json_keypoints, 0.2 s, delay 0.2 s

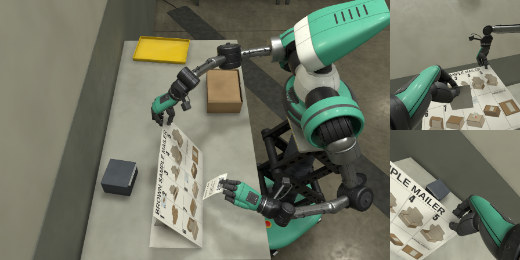R 599 72 254, -6 0 -100, 100 3 -6, 4, tips 14 34 125, 20 54 125, 4 53 124, -13 51 123, -29 54 110. L 405 319 206, 66 -60 -45, -58 -2 -82, 0, tips 15 -44 123, 16 -53 125, 6 -45 63, -10 -43 56, -22 -42 50. Base. Camera 546 893 1208, -5 -63 -77, -100 8 0
{"right": {"points": [605.2, 71.5, 374.0, 586.6, 71.6, 254.8, 610.6, 72.2, 253.5], "thumb": [13.7, 34.3, 124.6], "index": [20.5, 53.8, 125.5], "middle": [4.3, 52.9, 124.0], "ring": [-12.9, 51.0, 122.6], "little": [-28.7, 54.3, 109.7]}, "left": {"points": [326.7, 390.9, 260.5, 399.7, 318.4, 197.9, 411.3, 318.7, 214.2], "thumb": [15.1, -43.6, 123.1], "index": [16.5, -52.7, 125.1], "middle": [6.5, -44.8, 62.6], "ring": [-10.0, -43.1, 55.8], "little": [-21.9, -41.6, 50.5]}, "base": [0.0, 0.0, 0.000]}

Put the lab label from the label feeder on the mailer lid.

{"right": {"points": [604.3, 70.7, 386.0, 570.3, 70.3, 267.6, 625.8, 71.7, 264.7], "thumb": [14.7, 18.1, 124.5], "index": [20.5, 72.8, 125.4], "middle": [4.3, 70.7, 125.2], "ring": [-12.5, 70.1, 122.6], "little": [-28.2, 73.5, 109.8]}, "left": {"points": [326.6, 390.8, 260.5, 399.5, 318.3, 197.9, 411.1, 318.6, 214.2], "thumb": [17.9, -56.1, 118.2], "index": [21.2, -29.4, 113.5], "middle": [6.4, -44.8, 61.8], "ring": [-10.1, -43.1, 55.7], "little": [-22.2, -41.6, 50.6]}, "base": [0.1, -0.1, 0.000]}
